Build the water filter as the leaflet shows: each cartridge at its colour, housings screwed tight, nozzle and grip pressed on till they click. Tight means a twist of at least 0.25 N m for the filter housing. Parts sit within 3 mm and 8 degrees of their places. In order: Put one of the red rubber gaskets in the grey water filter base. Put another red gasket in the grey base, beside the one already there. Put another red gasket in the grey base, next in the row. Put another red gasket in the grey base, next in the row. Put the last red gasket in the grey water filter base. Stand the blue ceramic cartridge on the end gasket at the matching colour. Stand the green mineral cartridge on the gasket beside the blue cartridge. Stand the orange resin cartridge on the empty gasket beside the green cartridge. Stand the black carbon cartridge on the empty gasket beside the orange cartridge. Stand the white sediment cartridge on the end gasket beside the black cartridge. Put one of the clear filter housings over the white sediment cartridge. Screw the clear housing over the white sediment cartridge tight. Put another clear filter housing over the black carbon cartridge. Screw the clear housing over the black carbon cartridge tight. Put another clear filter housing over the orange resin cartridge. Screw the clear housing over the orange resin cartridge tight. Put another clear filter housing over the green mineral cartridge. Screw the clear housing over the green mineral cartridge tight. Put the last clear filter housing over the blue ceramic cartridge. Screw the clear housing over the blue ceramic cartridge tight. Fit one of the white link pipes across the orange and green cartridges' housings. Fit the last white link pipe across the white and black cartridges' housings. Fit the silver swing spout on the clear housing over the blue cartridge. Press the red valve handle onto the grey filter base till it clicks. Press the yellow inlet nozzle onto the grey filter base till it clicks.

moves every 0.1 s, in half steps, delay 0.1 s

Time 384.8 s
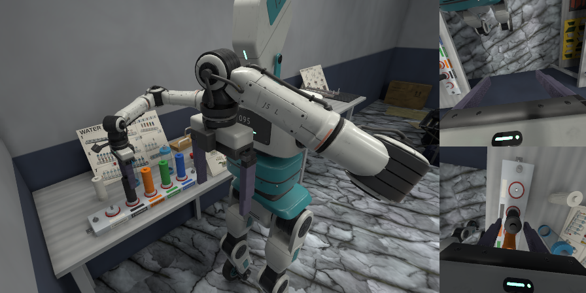C529 R404644443501600500433500574062e426575516 L500586350500600500567500426128e563551324

R494428501
R485430506
R461450513
R436476520
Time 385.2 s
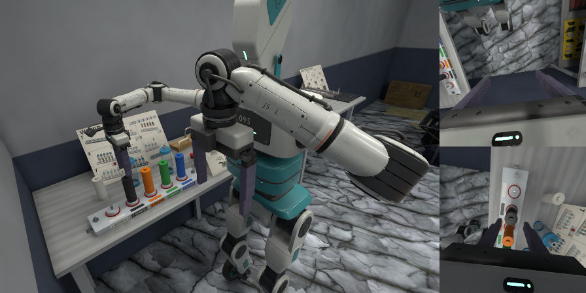C529 R399630445501600500433500574062e426572515 L500586350500600500567500426128e562551324

R424496523
R423504526
R425506525
R425506525
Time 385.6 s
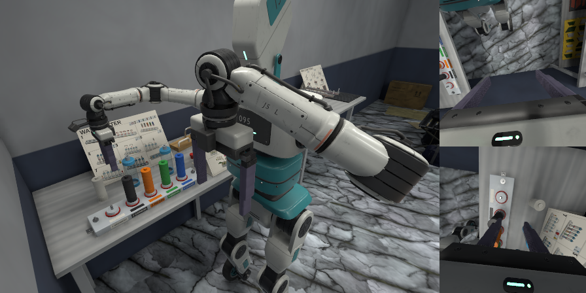C529 R382630450502600500433501574062e424572512 L500586350500600500567500426128e562551324

R424508523
R424512523
R430528523
R442546517
